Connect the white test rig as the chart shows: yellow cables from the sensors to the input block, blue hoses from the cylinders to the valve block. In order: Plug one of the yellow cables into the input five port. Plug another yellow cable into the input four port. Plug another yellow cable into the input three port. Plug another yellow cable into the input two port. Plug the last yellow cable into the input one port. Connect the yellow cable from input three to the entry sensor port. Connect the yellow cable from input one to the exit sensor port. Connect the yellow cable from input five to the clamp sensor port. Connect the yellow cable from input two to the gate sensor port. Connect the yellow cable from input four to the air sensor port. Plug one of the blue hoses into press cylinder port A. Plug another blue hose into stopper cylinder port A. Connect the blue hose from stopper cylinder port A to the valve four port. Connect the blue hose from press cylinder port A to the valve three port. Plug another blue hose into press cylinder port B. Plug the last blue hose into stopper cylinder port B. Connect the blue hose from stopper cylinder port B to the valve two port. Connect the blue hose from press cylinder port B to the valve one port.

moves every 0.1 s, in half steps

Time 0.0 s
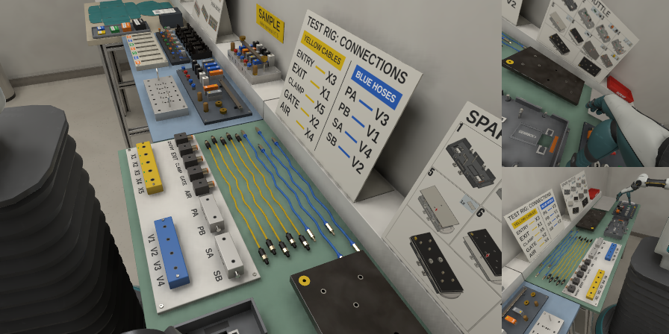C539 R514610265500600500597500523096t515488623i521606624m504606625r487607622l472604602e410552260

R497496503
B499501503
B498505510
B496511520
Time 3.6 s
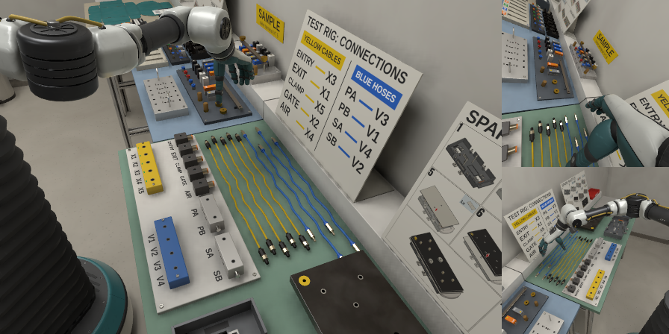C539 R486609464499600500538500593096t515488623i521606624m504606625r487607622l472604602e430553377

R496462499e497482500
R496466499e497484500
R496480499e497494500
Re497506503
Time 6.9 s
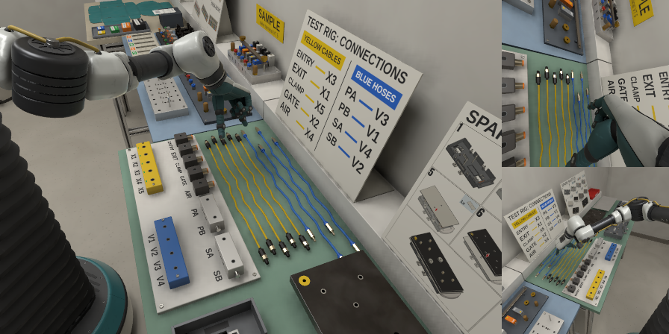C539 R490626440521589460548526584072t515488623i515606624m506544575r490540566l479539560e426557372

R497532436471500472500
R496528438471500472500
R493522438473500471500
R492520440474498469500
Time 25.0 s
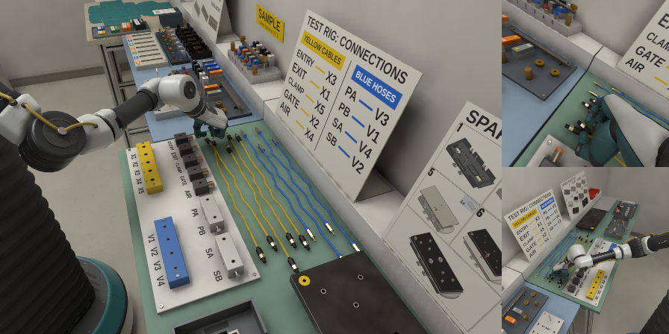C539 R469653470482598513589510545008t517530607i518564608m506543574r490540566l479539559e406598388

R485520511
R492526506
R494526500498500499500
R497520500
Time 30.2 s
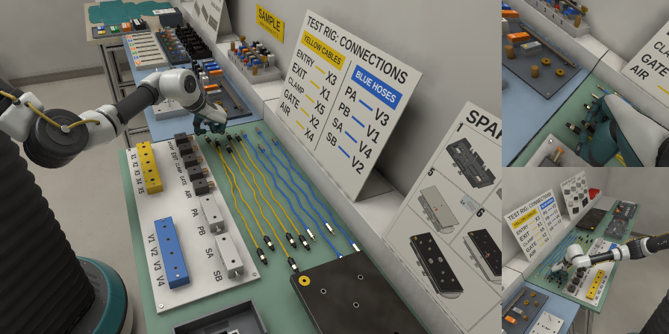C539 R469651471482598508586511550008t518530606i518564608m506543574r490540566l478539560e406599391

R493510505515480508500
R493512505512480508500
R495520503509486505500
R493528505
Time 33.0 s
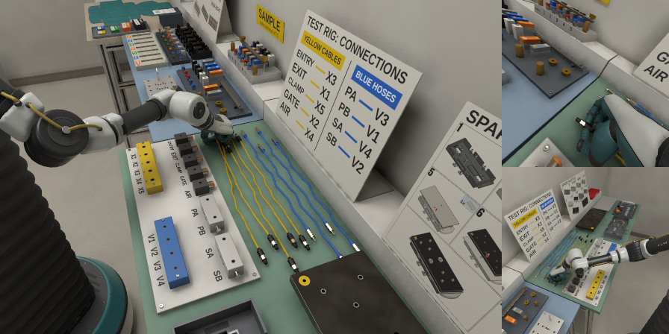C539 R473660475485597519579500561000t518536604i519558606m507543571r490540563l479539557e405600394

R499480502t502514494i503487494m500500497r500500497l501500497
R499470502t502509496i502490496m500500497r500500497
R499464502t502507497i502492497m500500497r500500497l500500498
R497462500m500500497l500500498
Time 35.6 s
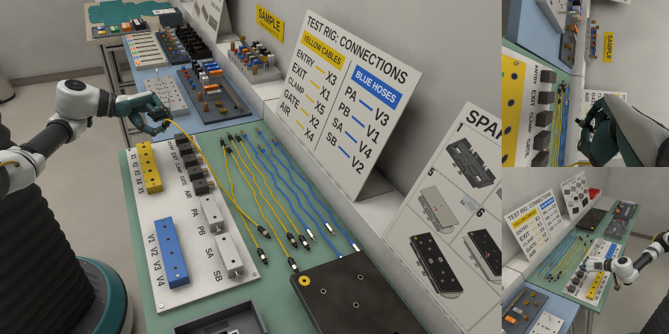C539 R447626436578555469546485588000t517536605i518558607m507545562r490543556l478542551e385595352

R459544401452490461500
R465542416455490466500
R473544442467490477500
R484544467479494487500t504517491i504483489r500501499
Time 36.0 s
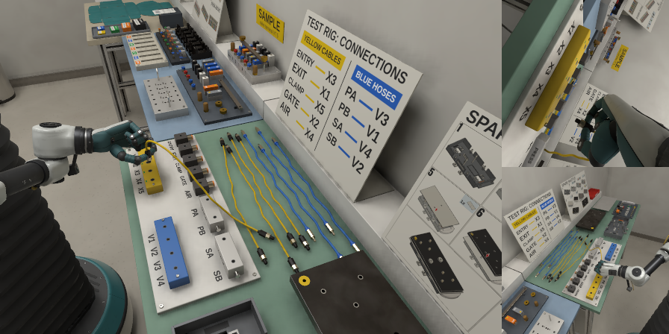C539 R441633419589525463538501592000t517536605i518558607m507545562r490543556l478542551e373591343

R494538489t504519489i504482487
R497530500t504515492i504484490
R497516503t503511495i502488493m500500499r500501499l500500499
Rt503507498i502492496
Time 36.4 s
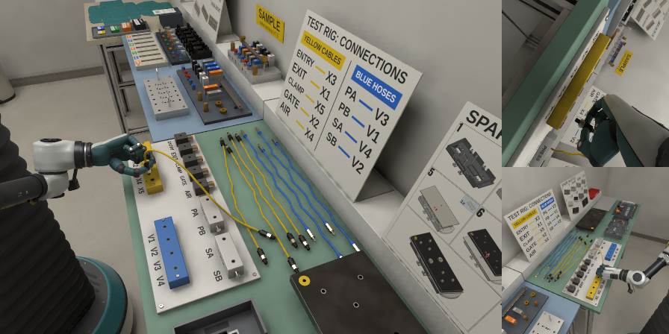C539 R440640417590522463537504593001t518536605i518558607m507545562r490544555l478542551e369594343

hold
Rr500499500
R500498503
hold
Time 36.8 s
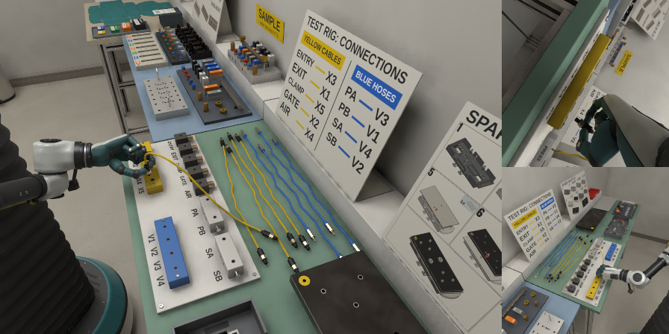C539 R440640417590522463537504593002t519535606i519558608m507545562r490543555l478542550e369594343

hold
hold
hold
R502496504
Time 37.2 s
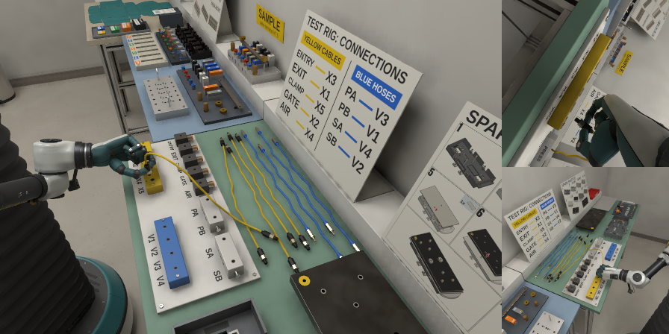C539 R440640417590522463537504593002t519535606i519558608m507545562r490543555l478542550e369594343

hold
hold
Rt501509495m500500501r500500501l501500501
hold
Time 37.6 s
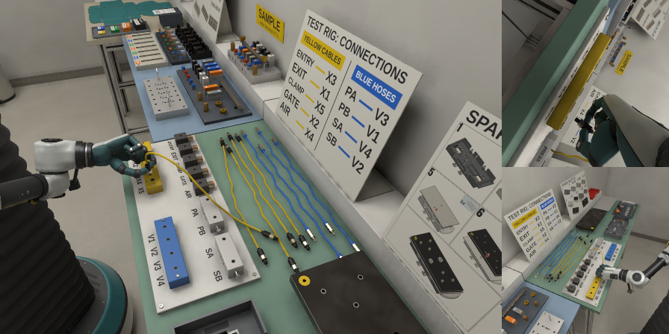C539 R440640417590522463537504593002t519535606i519558608m507545562r490543555l478542550e370594344

R497498503
hold
hold
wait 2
R503504500500500503500
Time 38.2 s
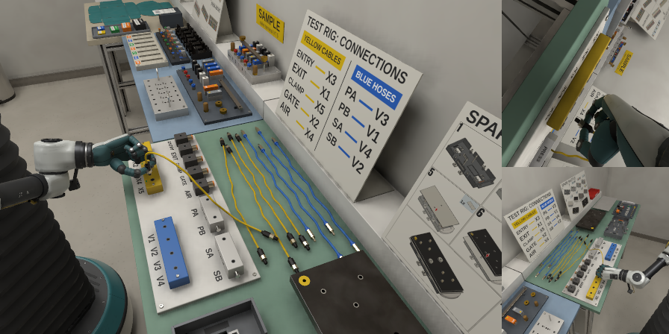C539 R440640417590522463537504593002t519535606i519558608m507545562r490543556l478542551e369594344

R506508500500498506500
R506512500
R502510501
R499510502
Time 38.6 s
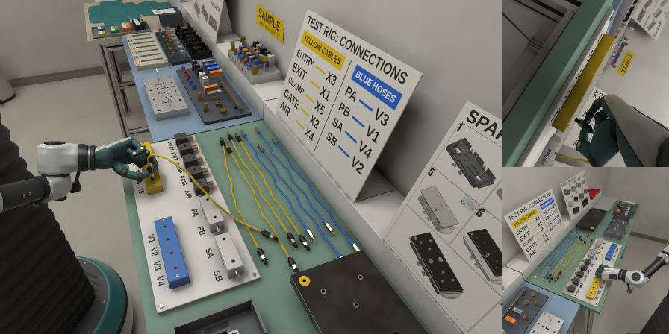C539 R441643417590525464536504593002t519535606i519558608m507545562r490543556l478542551e370593343

R497506503
R500506503
R500506503
R500506503
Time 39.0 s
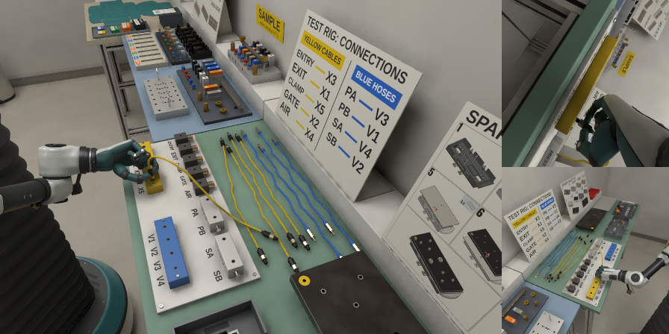C539 R441644417590525464536504593002t519535606i519558608m507545562r490543556l478542551e370594344

R497504503
R497504503
R499504504t502511495i501489494
Rt503513493i502487492
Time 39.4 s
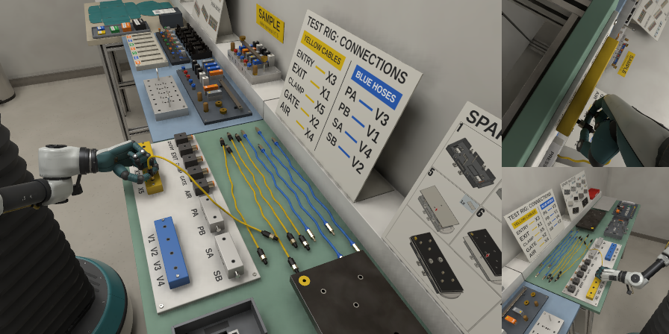C539 R441645417590525464536504593002t518535606i518558607m507545562r490543556l478542551e369595345

Rt503515492i502486491
R499500502t504517490i504485490
Rt504519489i504483489
Rt504520488i504482487
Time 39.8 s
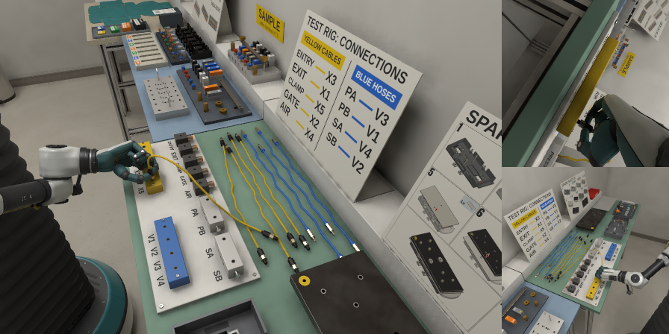C539 R441645417590525464536504593001t518536605i518558607m507545562r490543556l478542551e369595345

Rt504521488i504481488
R499502502
R499504502
R497506500
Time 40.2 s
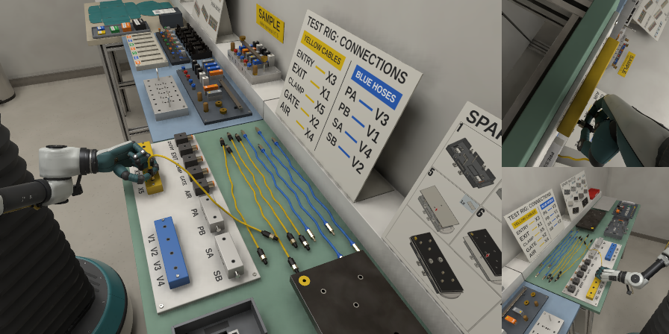C539 R441645417590525464536504593001t517536605i519558607m507545562r490543556l478542551e369595345

R498508499i504480487
R500512497
R500514497
R500516497
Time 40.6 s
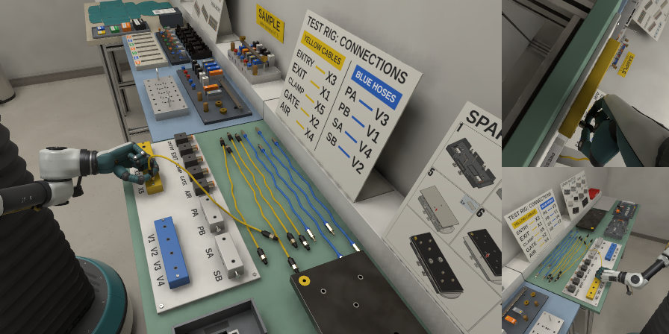C539 R441646418590524464536504593000t516537605i518558607m507545562r490543556l478542551e369596345

R500518494
R501518493
R500516494
R501516493t504520488
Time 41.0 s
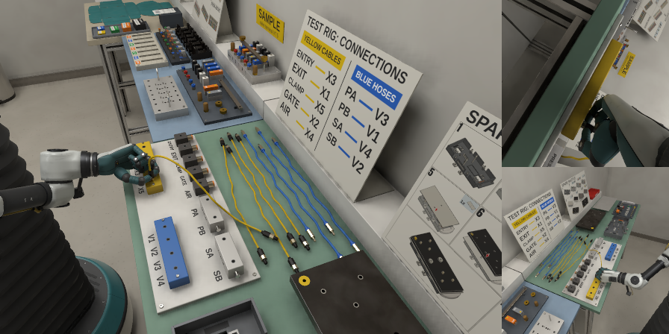C539 R441647418590524464536503593000t515537605i518559607m507545562r490543556l478542551e368596346

hold
hold
hold
R501508496t505516491i504483490
R500502500t502506497i501493497
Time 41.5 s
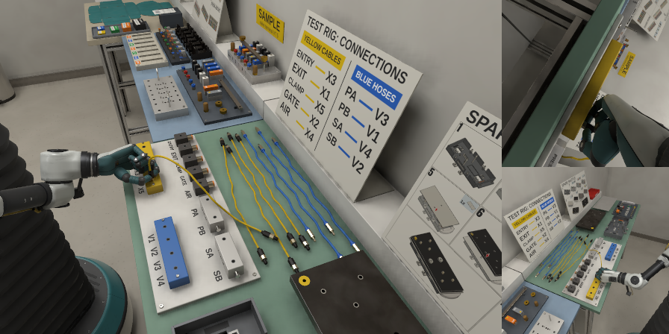C539 R441648417590525464536503593000t514537605i518559607m507545562r490543556l478542551e369596346

R500498503t500499500i500501500
R499494504t500497501i500502500
R498492506t500496501i500503500
R492490509t500497500
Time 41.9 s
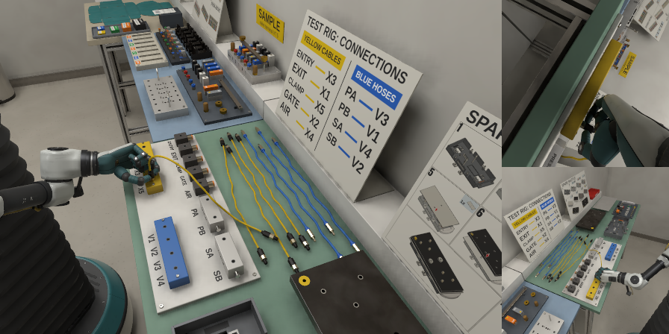C539 R441647418590525464536504593006t514532606i518562608m507545562r490543556l478542551e368596346

R473480516503502500500
R457466528507502504500
R464452551526508512500t501500500i500501500m500499504r500499502l500499501
R486442570544512523500t502499501m500499506r500500504l501498505
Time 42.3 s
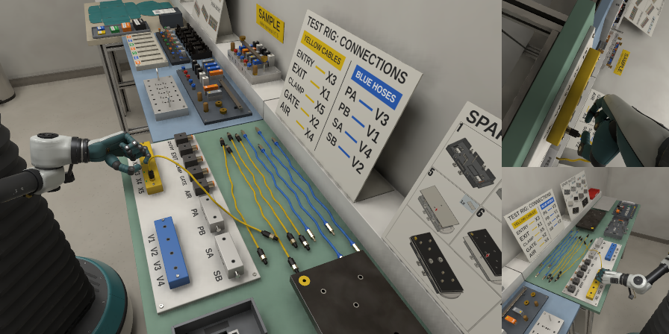C539 R435641424587533464539496592007t515532605i518563608m507545565r490542557l478541552e362599347

R504436583559514530500t502499501m500500506r500499504l500499503
R509436587563512534500t502499501m500500506r500497504l501499505
R512438590561512537500m500499505r500498504l500499504
R517442592559510541500t501499500i499501500m500499504r500499505
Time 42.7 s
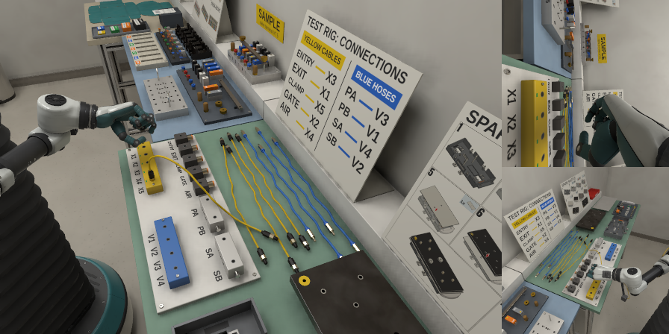C539 R436630441573565478551471581008t517531606i518563608m507544572r490540563l478539558e366604355

R536458598555510546500l500500502
R559478597550512549500
R584510584539516550500l501500501
R601536567530520550500
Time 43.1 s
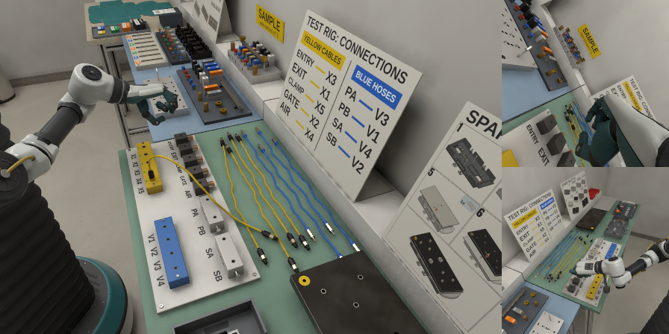C539 R448630459546589497568467565009t517530606i518564608m507543574r490540566l479539559e385605367

R611558546526524549500
R611564531526526549500
R603566519529528546500
R590560510530528542500
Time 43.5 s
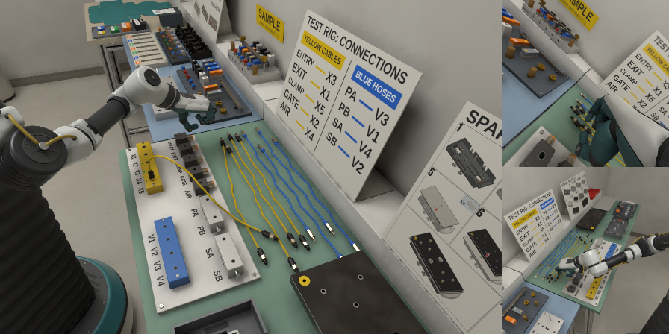C539 R468642466515598508586483547009t517530606i518564608m507543574r490540566l479539559e401599377

R572550502529526533500
R557538499526522525500
R537526498520518517500
R524518497514512512500
